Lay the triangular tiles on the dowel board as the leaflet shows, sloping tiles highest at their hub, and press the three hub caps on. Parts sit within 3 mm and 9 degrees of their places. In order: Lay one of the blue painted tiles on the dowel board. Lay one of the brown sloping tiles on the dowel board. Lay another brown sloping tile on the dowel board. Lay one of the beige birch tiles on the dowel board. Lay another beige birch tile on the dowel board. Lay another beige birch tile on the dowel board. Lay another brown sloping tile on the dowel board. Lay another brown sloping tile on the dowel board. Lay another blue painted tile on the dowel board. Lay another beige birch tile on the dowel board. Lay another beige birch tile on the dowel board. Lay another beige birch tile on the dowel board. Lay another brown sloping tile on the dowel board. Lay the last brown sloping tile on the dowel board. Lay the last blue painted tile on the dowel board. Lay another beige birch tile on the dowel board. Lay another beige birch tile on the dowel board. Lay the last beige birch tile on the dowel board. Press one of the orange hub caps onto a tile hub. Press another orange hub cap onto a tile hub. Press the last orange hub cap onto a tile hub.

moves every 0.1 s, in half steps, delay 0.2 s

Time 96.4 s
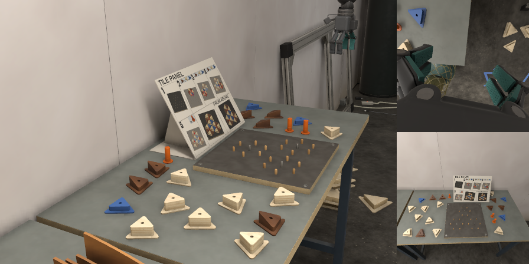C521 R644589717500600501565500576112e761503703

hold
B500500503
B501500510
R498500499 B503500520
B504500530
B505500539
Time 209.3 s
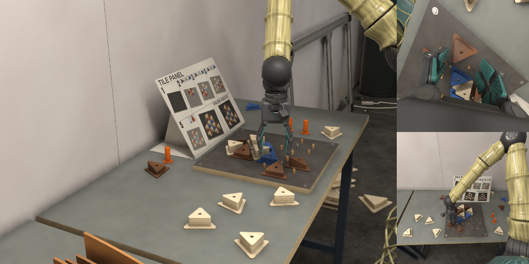C521 R550630555500600501402500519066e571482629

R504510402498522499500
R506518406498522499500e480506400
R505532420499520502500e480514407
R504542439499518502500e483518417
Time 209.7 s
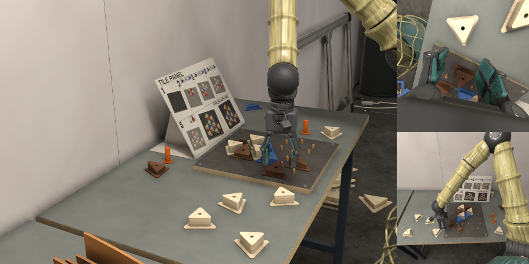C521 R551632534501600501406500535066e567482606

R502542462498512499500e487520439
R499532484e490516466
R500518497e495508487
R502506501e497502498
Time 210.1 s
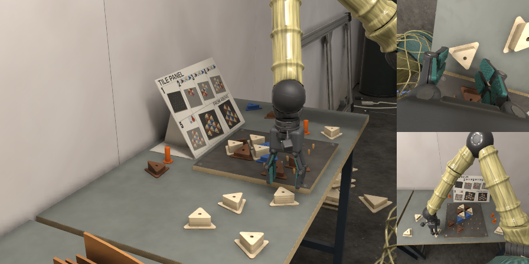C521 R551640522501600501411500546066e564486591

R502500501499500502500e499500502
hold
hold
R501514498
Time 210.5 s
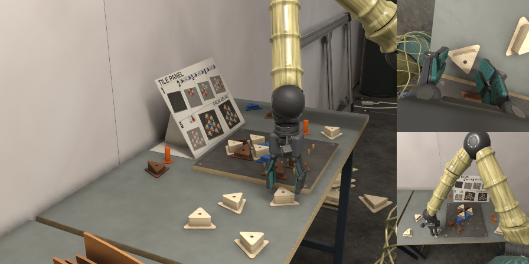C521 R552641522500600500411500546066e563486591

R501526498
R500524500
R500516500
R500508500
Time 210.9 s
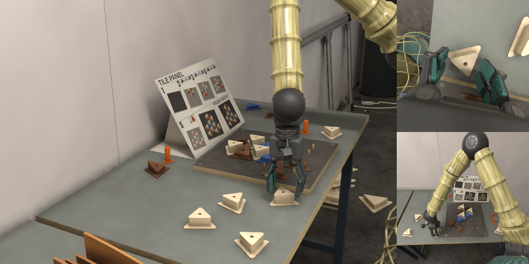C521 R551645522500600500411500545066e562488588

hold
hold
R501500498500500500468
hold
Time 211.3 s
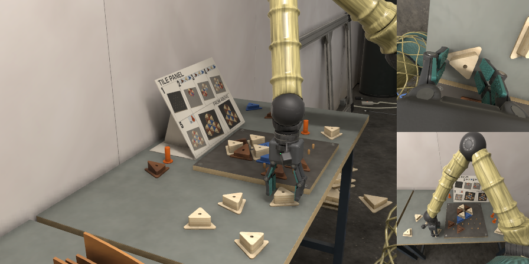C521 R551647522500600500411500545066e562488587

hold
hold
hold
R500498500
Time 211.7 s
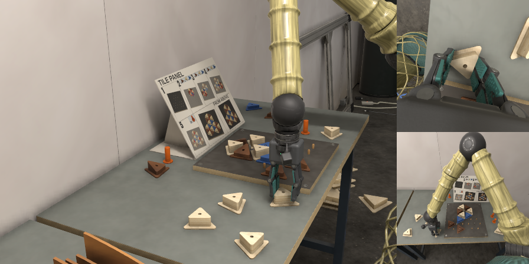C521 R552647522500600500411500545046e562489587

hold
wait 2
R500478500500496500500
R502452504500492500500
R507430515500484500500e519472567
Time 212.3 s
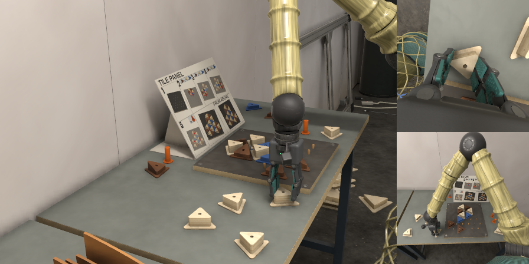C521 R551645522500600500410500544046e562488589

R511420525500478500500e522470587
R518428544500476500500e526472595
R525446565501476498500e529476597
R532468576501476498500e529484594
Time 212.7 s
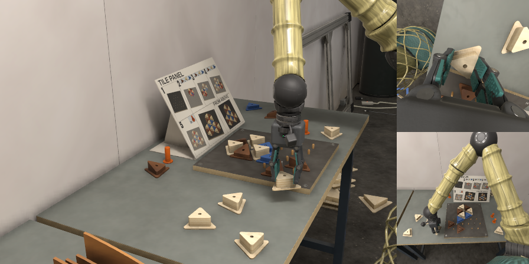C521 R553631526500600500406500533046e568481606

R534486583501476498500e525492589
R535504586500478500500e519498580
R534516583502478501500e515504569
R529532570503478500500e503510544
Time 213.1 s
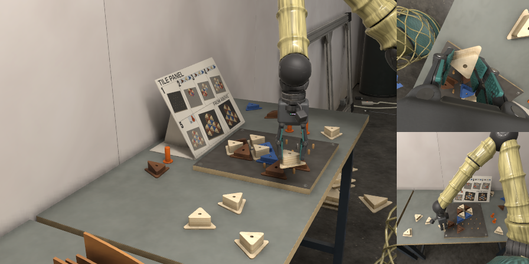C521 R560625544500600499401500515046e573479626

R522544552501482498500
R512544531501488498500
R505534513
R503518502
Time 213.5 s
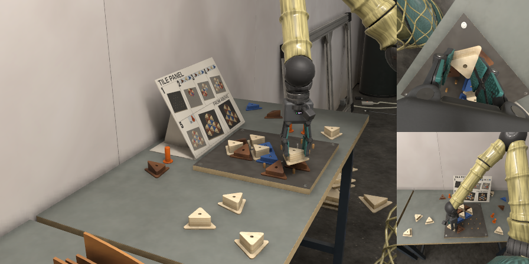C521 R565632558501600500400501501046e572481632

hold
hold
hold
R500504497
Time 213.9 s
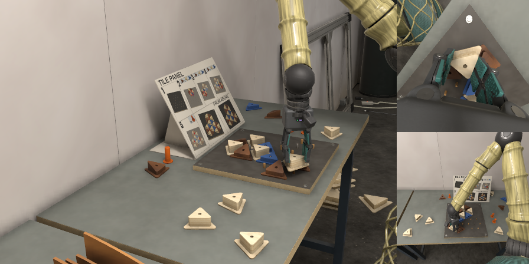C521 R566636559501600500400501500046e571482630

R499508494500498500500
R500512497
R500516500
R500518500e488508486
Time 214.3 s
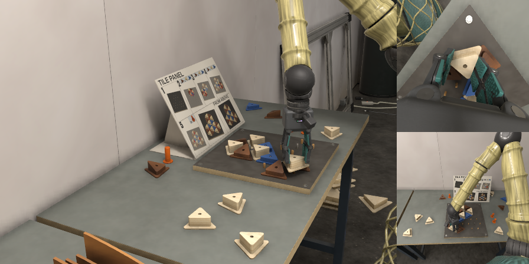C521 R566638558501600501400501499046e570483628

R501516498e488508486
R501514498e490506486
R501512498e494506488
R500506500e496504495
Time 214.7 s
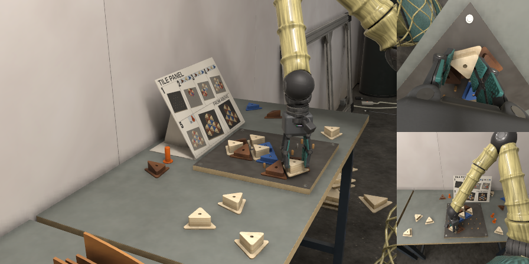C521 R566641558501600500400501499046e567484625

R500502500e498502499
R500502500499500502500e501500498
Re501500498
hold
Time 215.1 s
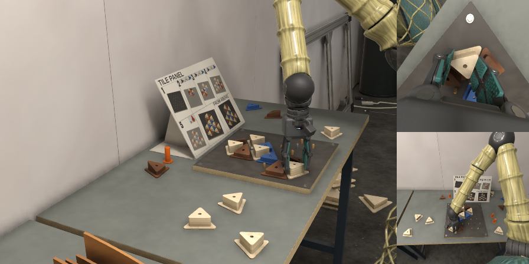C521 R566642558500600500400501499046e567485624

R500502500500500500510
R500502500500500500508
hold
hold
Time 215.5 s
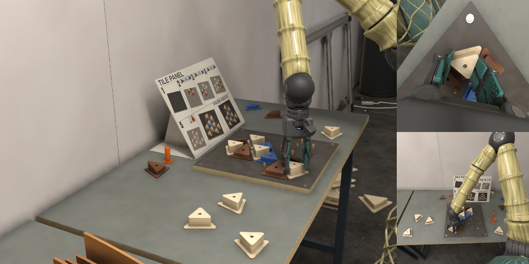C521 R566642558501600501400501499055e567485624

hold
hold
R500476497500502500500
R495452489500504500512
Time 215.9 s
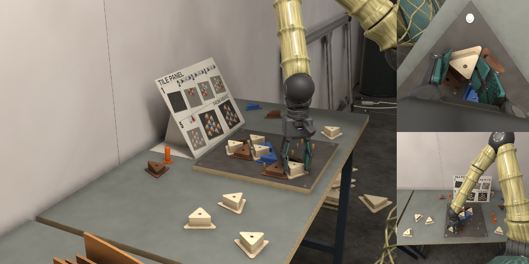C521 R566642558501600501400501499054e567485624

R482446463500510500500e519484511
R468454435500516500500e501494481
R457472415500518500500e486502454
R454488409500518500500e478508435
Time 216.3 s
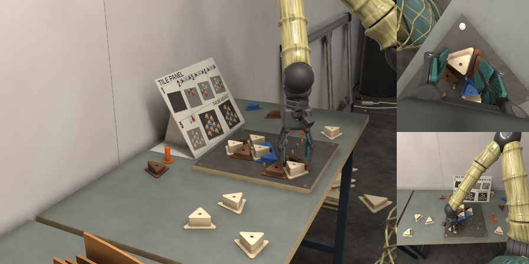C521 R561631548500600500400500508066e571481625

R454496409500518500500e475514428
R454498409500518500500e475516428
R453500408500518500500e476520427
R454500406499518502500e479520426
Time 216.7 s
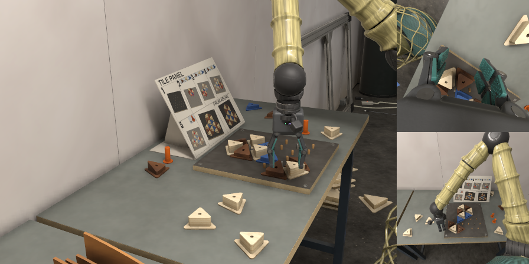C521 R552630530501600501402500520066e565484610

R454500406499518502500
R454500409499518502500
R454502409499518502500
R454502409499518502500e483532434
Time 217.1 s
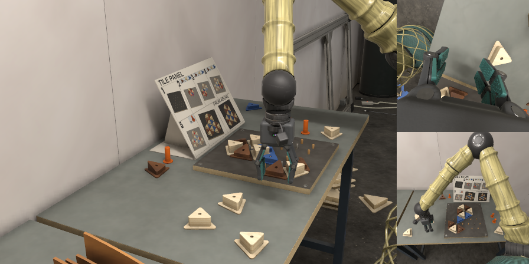C521 R541630510500600501406500533066e561489593

R454502409499518502500e484536437
R452504409497518500500e488534430
R454508409497518500500e491538427
R457516413499516502500e491542427
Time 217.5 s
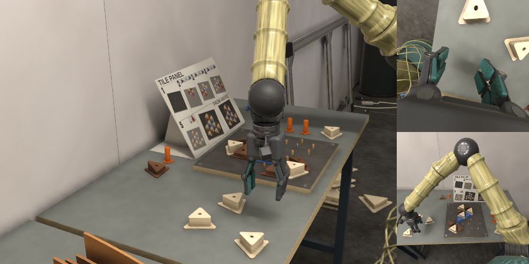C521 R530630487501600500412501548066e558496578

R463530425499516502500e490548431
R468542441499514502500
R481544464499508502500
R492534484499504502500
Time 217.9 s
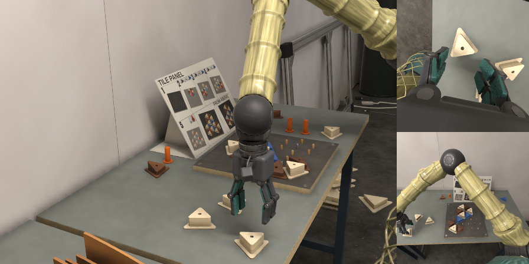C521 R523636472501600500418501557066e555507563

R498518499
R500506503
hold
hold
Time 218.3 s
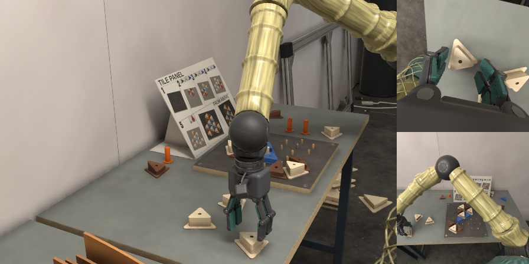C521 R522641470500600500419500558066e555510560

R502516501
R502528501
R500526503
R499516502
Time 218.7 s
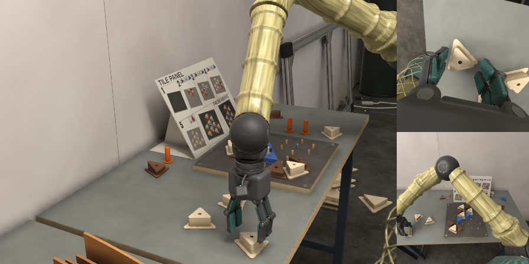C521 R522644471500600500418500558066e554512558

R502508501
hold
R502500497
R501500498500500500468
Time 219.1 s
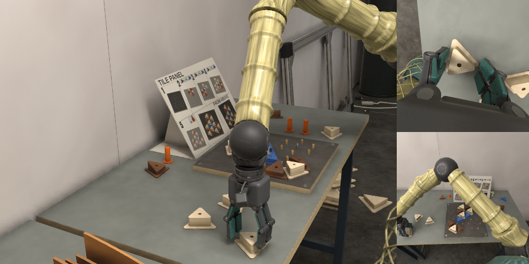C521 R522647471500600500419500558066e554513558

hold
hold
hold
hold
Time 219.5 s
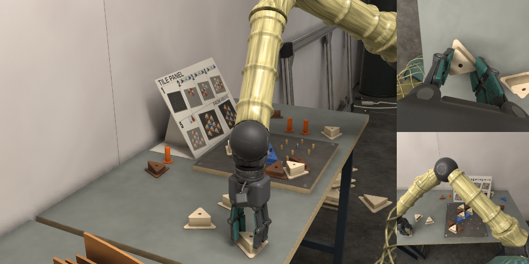C521 R522647471500600500419500558046e554513558

hold
R500474500500502500500e502488511
R502446504500504500500e508470520
R509424521500506500500e516446536
R518416544500508500500e522434552
R524428566500508500500e522432565
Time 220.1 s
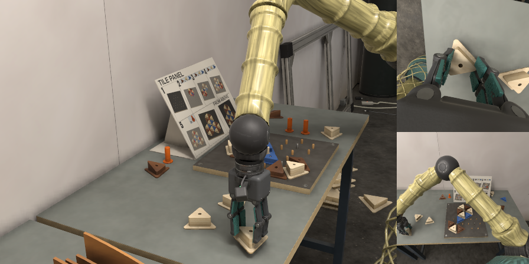C521 R523637473500600500420500560046e556506562

R530450585501510498500e523436571
R533474595501510498500e521446571
R538488598501508498500e519454570
R539496601501508498500e521458567
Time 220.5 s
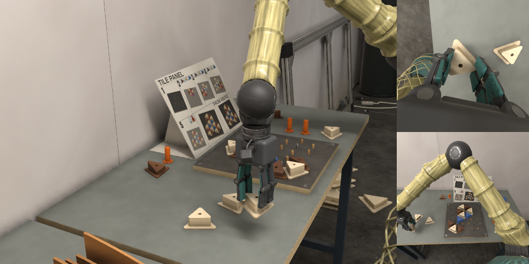C521 R529625490500600499425500566046e561491578

R539498601503510500500e522462565
R537500603503510500500e524466566
R536500602501510498500
R537498600501508498500
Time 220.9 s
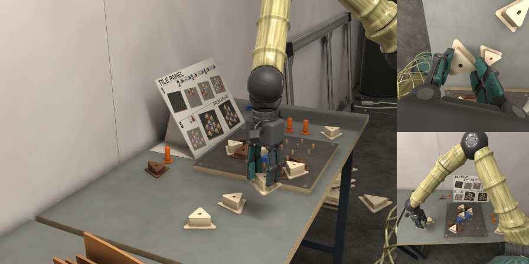C521 R537625512500600500429500571046e566482592

R538498598501508498500
R538500598503510500500
R538500598503510500500e532472562
R537498600501508498500
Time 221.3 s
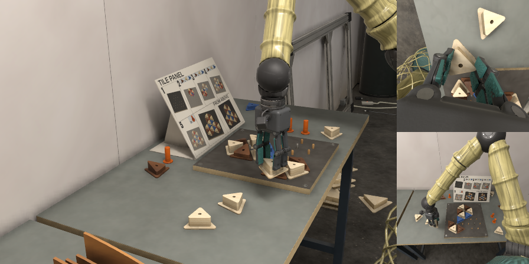C521 R544625532500600499434501575046e574475606

R537500603501508498500
R539500601503510500500
R538500598503510500500e541478556
R538506595502508501500e537484558
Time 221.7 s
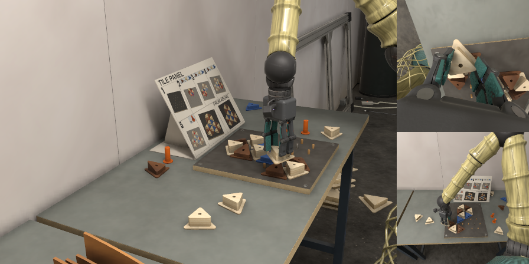C521 R554625557500600499440501580046e582470621

R535516596502508501500e532488545
R531532584501508498500e516494516
R525542565501508498500e497500490
R514542539e483504468
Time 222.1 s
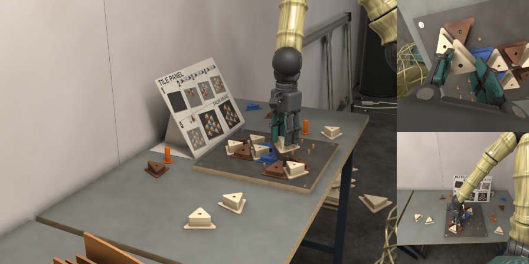C521 R562629577500600499445501584046e588467631

R507534517503502500500e477506459
R503520507e486504471
Re495502489
hold
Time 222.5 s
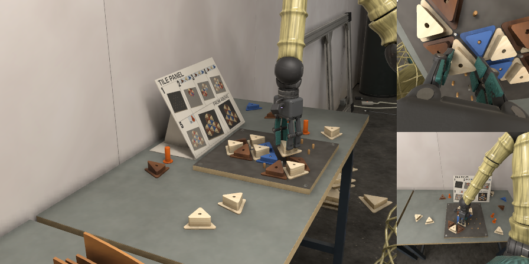C521 R564636583501600500447501585046e585468625

R500498497
hold
R500502497
R501506498
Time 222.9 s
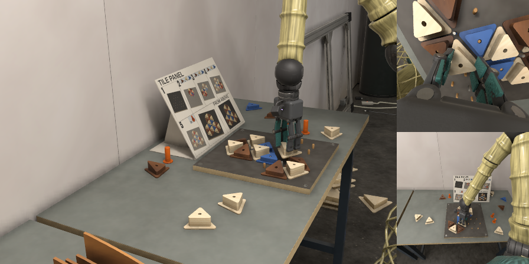C521 R563636583501600500447500585046e584468624

R501512498
R500516497e486506475
R501518498e486506475
R500516500e487506474
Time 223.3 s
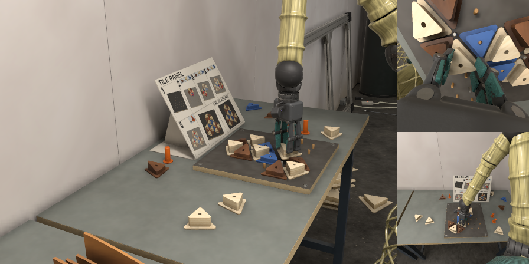C521 R563639582501600500447500585046e582469620

R501516498e487506474
R501512498e489506480
R501506498e495502487
R501502498e498502496
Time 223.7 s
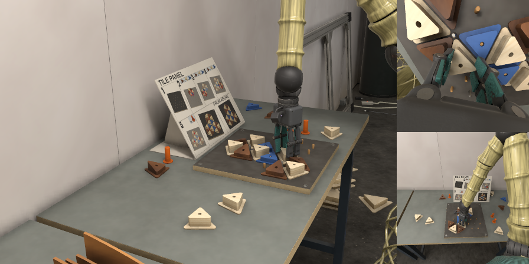C521 R563642582501600500447500585046e580471615

Re499502502
hold
R501500498500500500510
R501500498500500500508
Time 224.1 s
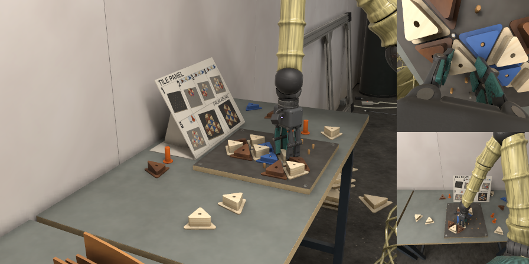C521 R563643582501600500447500585046e579471615

hold
R500500500
hold
hold
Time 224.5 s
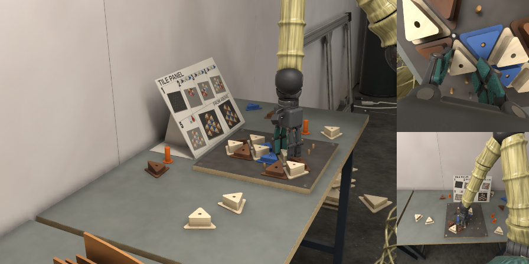C521 R563643582501600500447500585054e579471614

hold
R498476499500502500500
R493452493500504500512e535484569
R476446468500508500500e526490560
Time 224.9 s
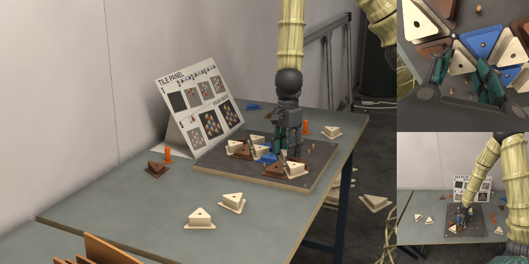C521 R563641582501600500448500585054e581470618

R455454443500512500500e505502528
R437472423500516500500e483512493
R434486421500516500500e469518471
R435496422500516500500e463524459
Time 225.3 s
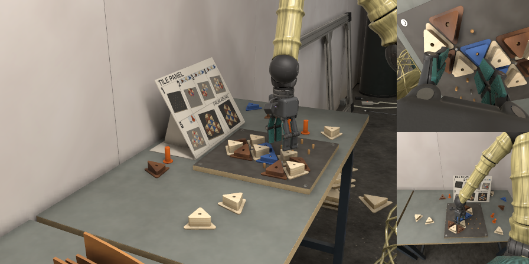C521 R554631571500600500455500590066e583469624

R435498422500516500500e460526452
R434500421500514500500e463526449
R433502418499514502500e464526447
R433502418499516502500e465528446
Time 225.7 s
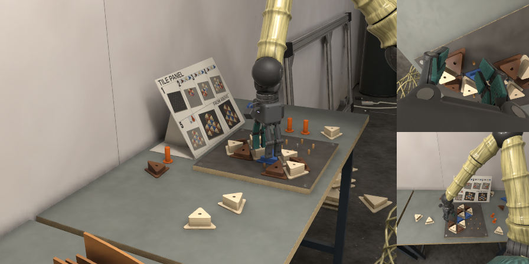C521 R540630554501600501466500594066e575475614

R434500421499516502500e468528445
R434500421499514502500e469530446
R435502419499514502500e471532445
R435502419499516502500
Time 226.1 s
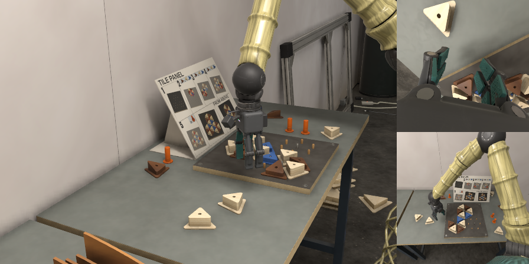C521 R523630534501600501479500598066e567482601

R434500421499516502500
R434500421499516502500
R435504422499514502500e473542444
R435510422499514502500e472550443
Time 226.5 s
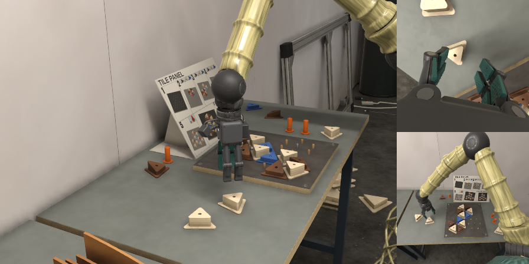C521 R510630518501600500490500599066e561489588

R436518425499516502500e474554437
R444530433499514502500e475556438
R457542447499512502500e478554448
R475542470499508502500e483542466
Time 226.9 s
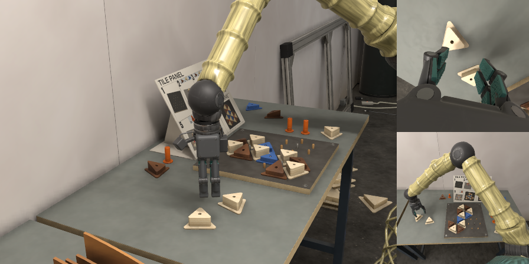C521 R497634502501600500501500600066e555501575

R488536489e489528480
R496520499e496512492
Re498502499
hold
